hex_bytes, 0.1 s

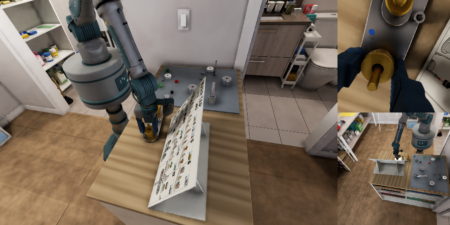R -111 569 469, 1 100 0, 99 -1 -11, 43. Base. Camera 615, -6 70 71, 100 8 0

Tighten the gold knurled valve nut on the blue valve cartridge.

7EF7FF8007FF7E98D9A08800800800
